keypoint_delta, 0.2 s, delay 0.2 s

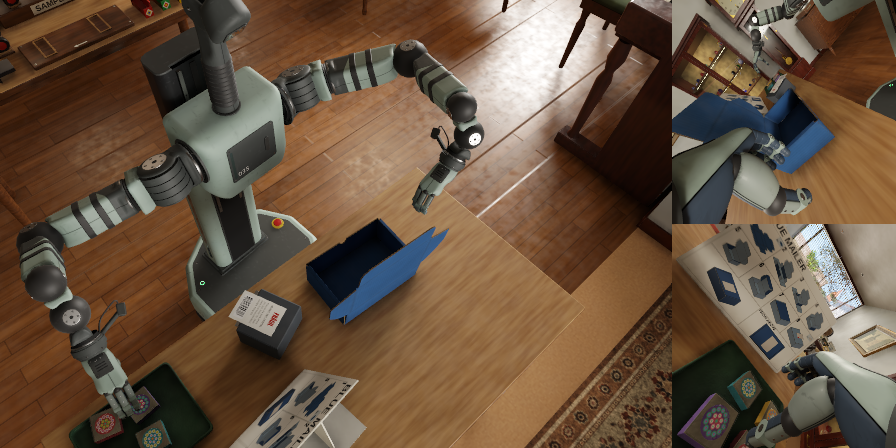R -414 1095 295, 3 98 -20, 62 -18 -77, 76, tips 13 -5 105, 18 84 106, 3 84 105, -10 84 102. L 239 1099 780, -6 100 -6, 68 9 73, 44, tips 13 -10 104, 18 -68 105, 4 -67 105, -11 -68 102. Base. Camera 2017, 1 84 54, 100 -1 0

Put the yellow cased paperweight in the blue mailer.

R490508457499497506491505509t500500500i500500500m500500500r500501500 L500500501497500496503500502t500501500i500500500m500500500r500499500 B500500500
